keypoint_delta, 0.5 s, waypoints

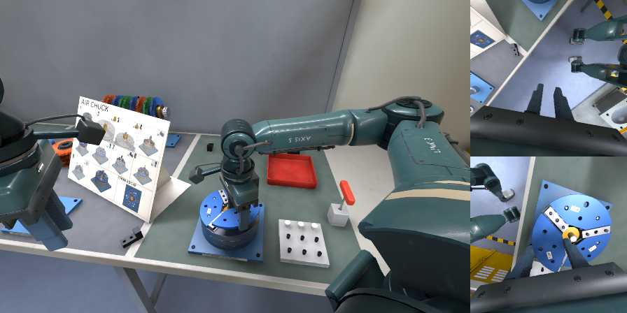R 6 408 347, 1 100 -1, -38 1 93, 57. L -248 258 188, 0 100 0, 37 0 -93, 22. Base. Head -37 34. Camera 517, 0 57 82, 100 0 0

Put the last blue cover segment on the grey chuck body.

R501511498495500512502498493 L500500500 B500500500
